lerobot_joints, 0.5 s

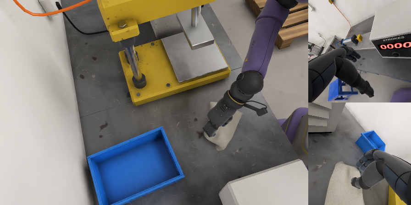R joints -31 33 8 111 5 -51 48, 288 -456 63, 0 -1 -100, 87 -50 1, 34, tips 17 16 105, 26 65 106, 7 65 106. L joints 32 1 -65 110 -1 -109 65, 353 -42 226, -8 0 -100, -100 0 8, 83, tips 17 11 104, 26 -92 107, 7 -92 107. Torso joints 499. Camera 618 -421 868, -35 -30 -89, -48 87 -11
{"right_j1.pos": -31.3, "right_j2.pos": 33.4, "right_j3.pos": 7.5, "right_j4.pos": 111.1, "right_j5.pos": 4.9, "right_j6.pos": -50.5, "right_j7.pos": 47.8, "right_grip.pos": 41, "right_thumb_x.pos": 17.1, "right_thumb_y.pos": 16.2, "right_thumb_z.pos": 105.4, "right_index_x.pos": 26.3, "right_index_y.pos": 65.5, "right_index_z.pos": 106.0, "right_middle_x.pos": 7.2, "right_middle_y.pos": 65.5, "right_middle_z.pos": 106.0, "left_j1.pos": 32.3, "left_j2.pos": 0.7, "left_j3.pos": -65.0, "left_j4.pos": 110.1, "left_j5.pos": -1.4, "left_j6.pos": -108.6, "left_j7.pos": 64.7, "left_grip.pos": 100, "left_thumb_x.pos": 16.8, "left_thumb_y.pos": 10.8, "left_thumb_z.pos": 104.2, "left_index_x.pos": 26.3, "left_index_y.pos": -91.8, "left_index_z.pos": 106.5, "left_middle_x.pos": 7.2, "left_middle_y.pos": -91.8, "left_middle_z.pos": 106.5, "t1.pos": 498.7}

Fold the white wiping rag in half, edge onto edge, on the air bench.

{"right_j1.pos": -22.4, "right_j2.pos": 20.0, "right_j3.pos": 8.0, "right_j4.pos": 112.6, "right_j5.pos": -9.9, "right_j6.pos": -67.9, "right_j7.pos": 57.7, "right_grip.pos": 51, "right_thumb_x.pos": 16.7, "right_thumb_y.pos": 11.4, "right_thumb_z.pos": 105.7, "right_index_x.pos": 26.3, "right_index_y.pos": 69.4, "right_index_z.pos": 106.4, "right_middle_x.pos": 7.2, "right_middle_y.pos": 69.4, "right_middle_z.pos": 106.4, "left_j1.pos": 32.3, "left_j2.pos": 0.7, "left_j3.pos": -65.0, "left_j4.pos": 110.1, "left_j5.pos": -1.4, "left_j6.pos": -108.6, "left_j7.pos": 64.7, "left_grip.pos": 100, "left_thumb_x.pos": 16.8, "left_thumb_y.pos": 10.8, "left_thumb_z.pos": 104.2, "left_index_x.pos": 26.3, "left_index_y.pos": -91.8, "left_index_z.pos": 106.5, "left_middle_x.pos": 7.2, "left_middle_y.pos": -91.8, "left_middle_z.pos": 106.5, "t1.pos": 498.7}
